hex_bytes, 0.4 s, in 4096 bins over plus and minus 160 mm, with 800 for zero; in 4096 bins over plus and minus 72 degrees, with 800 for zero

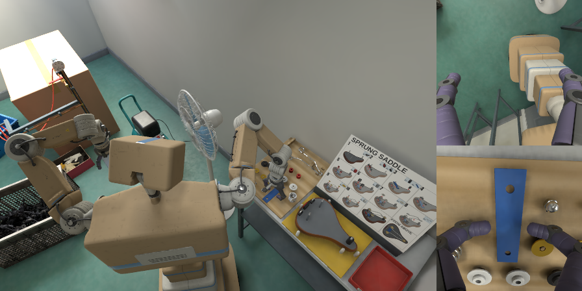R 199 1191 650, 0 100 0, -64 0 77, 43, tips 0 -30 130, 0 29 131. L -528 939 682, 0 100 0, 99 0 13, 126, tips 0 75 146, 0 -74 147. Base. Camera 1203, -5 77 63, 100 7 0

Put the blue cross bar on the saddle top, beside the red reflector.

8087FA82B800800800B7A8008567FD8007C77F87FD7FC800800800800000800800800800800800800800800
